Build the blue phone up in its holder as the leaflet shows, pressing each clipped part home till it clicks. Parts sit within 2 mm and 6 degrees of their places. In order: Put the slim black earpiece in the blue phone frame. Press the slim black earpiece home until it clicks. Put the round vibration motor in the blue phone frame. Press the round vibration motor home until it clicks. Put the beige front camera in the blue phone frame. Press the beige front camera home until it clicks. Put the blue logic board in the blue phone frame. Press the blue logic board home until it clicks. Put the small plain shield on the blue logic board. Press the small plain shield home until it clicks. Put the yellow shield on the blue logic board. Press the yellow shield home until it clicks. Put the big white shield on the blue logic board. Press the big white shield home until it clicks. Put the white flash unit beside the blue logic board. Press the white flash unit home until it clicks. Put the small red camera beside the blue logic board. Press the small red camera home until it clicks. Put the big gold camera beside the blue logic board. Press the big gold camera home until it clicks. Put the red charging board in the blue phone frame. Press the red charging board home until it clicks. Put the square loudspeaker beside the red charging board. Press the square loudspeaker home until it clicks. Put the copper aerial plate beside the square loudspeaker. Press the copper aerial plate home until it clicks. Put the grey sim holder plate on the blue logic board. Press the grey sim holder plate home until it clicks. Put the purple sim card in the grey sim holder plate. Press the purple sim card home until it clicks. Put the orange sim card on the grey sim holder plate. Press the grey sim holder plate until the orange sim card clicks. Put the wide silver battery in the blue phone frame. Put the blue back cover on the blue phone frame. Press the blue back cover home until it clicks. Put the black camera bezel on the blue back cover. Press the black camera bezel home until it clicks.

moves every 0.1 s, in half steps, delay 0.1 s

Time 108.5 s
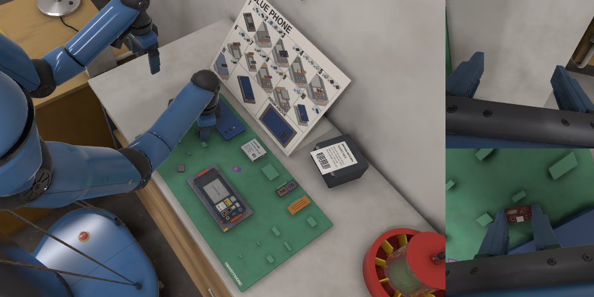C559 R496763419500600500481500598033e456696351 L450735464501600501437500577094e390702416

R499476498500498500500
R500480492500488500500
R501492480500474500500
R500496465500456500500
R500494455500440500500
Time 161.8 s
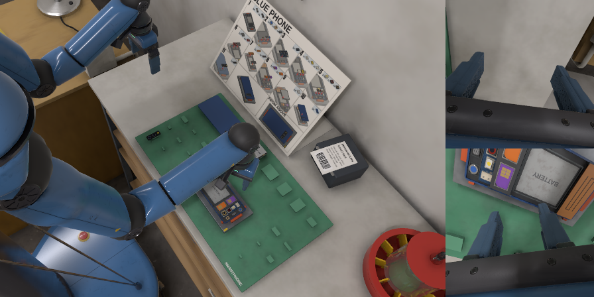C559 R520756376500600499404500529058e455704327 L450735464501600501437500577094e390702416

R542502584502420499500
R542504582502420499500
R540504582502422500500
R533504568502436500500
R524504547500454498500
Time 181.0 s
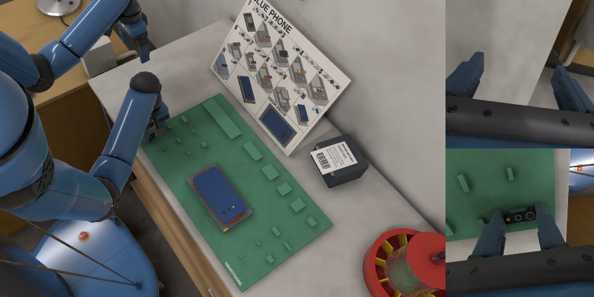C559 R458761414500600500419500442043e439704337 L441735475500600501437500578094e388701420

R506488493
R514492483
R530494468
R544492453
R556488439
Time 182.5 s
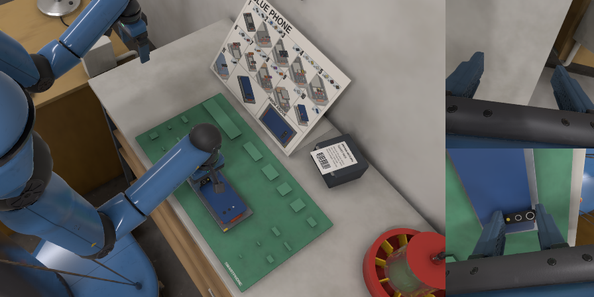C559 R499755371500600500419500442043e440707318 L441735475500600501437500578094e388701420

R562498437
R551500448
R537500464
R522500478
R508500492
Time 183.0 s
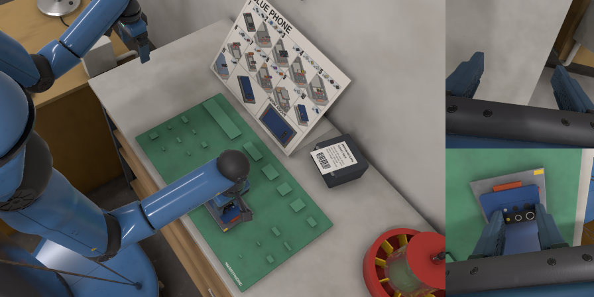C559 R514755355500600500419500442043e444707317 L441735475500600501437500578094e388701420

R502498499
hold
hold
hold
R500504500
R500508502
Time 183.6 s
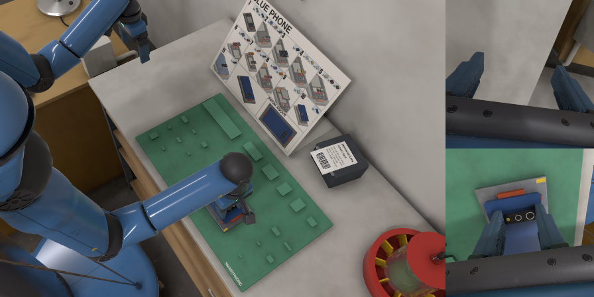C559 R515755354500600500419500442043e444707317 L441735475500600501437500578094e388701420

R500508502
R500506500
R500502500502502500500
hold
R500502498500500500500
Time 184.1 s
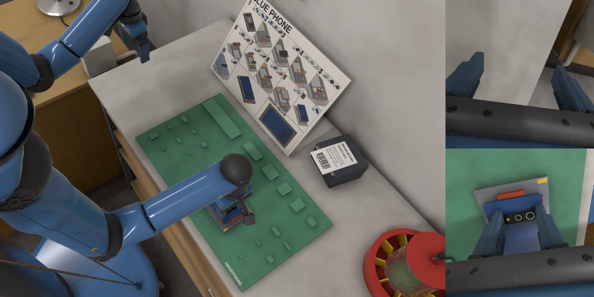C559 R515756354500600500418500443043e444707317 L441735475500600501437500578094e388701420

hold
R500502500500500500514
R500502500500500500504
hold
hold
hold
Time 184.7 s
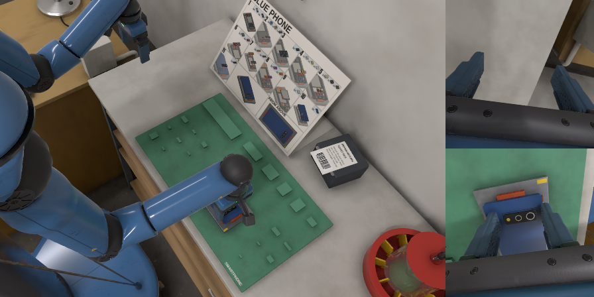C559 R515757354500600500418500442048e444707317 L441735475500600501437500578094e388701420

hold
R500498500
R500494500
R500492500
R500494500
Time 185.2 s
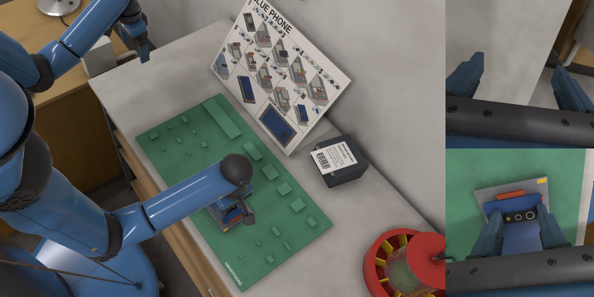C559 R515756354500600500418500442047e444707317 L441735475500600501437500578094e388701420

hold
hold
R500498500500500500465
hold
R500500500
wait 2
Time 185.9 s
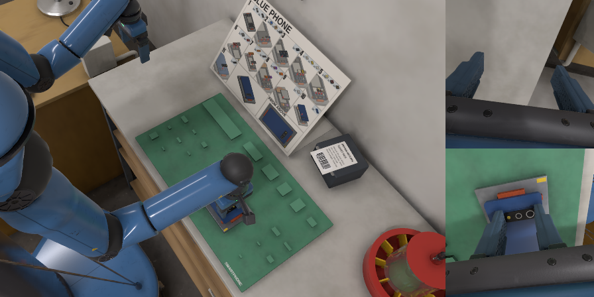C559 R515755354500600500418500442033e444707317 L441735475500600501437500578094e388701420

hold
hold
R498502500
R498506500
R500510500
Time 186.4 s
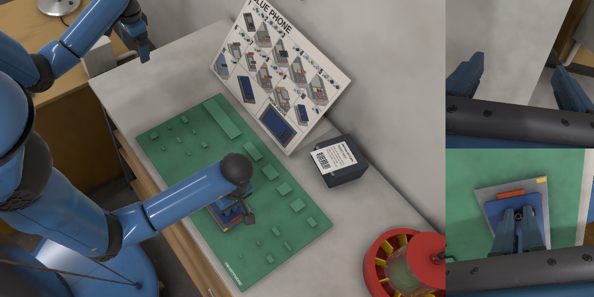C559 R515756354500600500418500442012e444707317 L441735475500600501437500578094e388701420

R500512500
hold
hold
hold
R500498500500498502540
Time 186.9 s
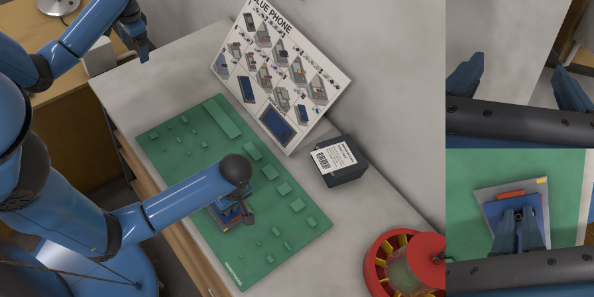C559 R515756354500600500418500442012e444707317 L441735475500600501437500578094e388701420

R500484498500498500540
R509474488500500500540
R517470473500500500540
R524460458500500500540
R531454448500500500534
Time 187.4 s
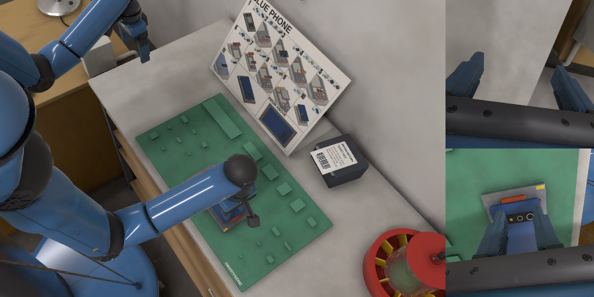C559 R518749348500600500419500442050e446707317 L441735475500600501437500578094e388701420

R536454443
R538456443
R538462443499500496500
R536468443500500492500
R536474443500500492500
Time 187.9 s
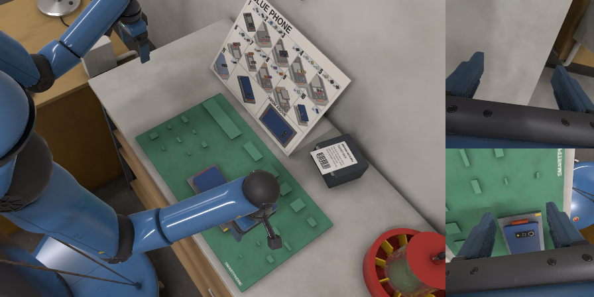C559 R528738332503600501419503442070e453706316 L441736475500600501437500578094e388701420

R536482445
R529490456
R520496468
R510498484
hold
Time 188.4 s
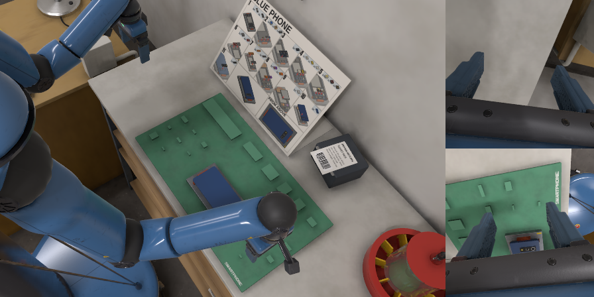C559 R535735322505600501419504442070e458704314 L441735475500600501437500578094e388701420

hold
hold
hold
hold
hold
hold
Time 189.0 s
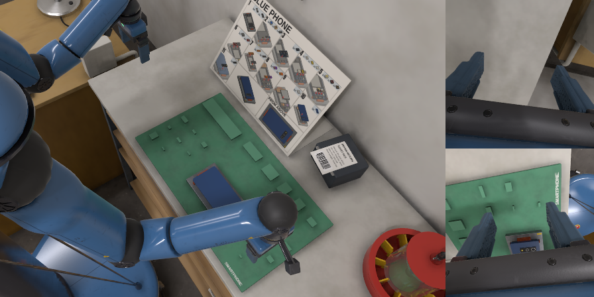C559 R535735322505600500419504442070e458704314 L441735475500600501437500578094e388701420

hold
hold
hold
hold
hold
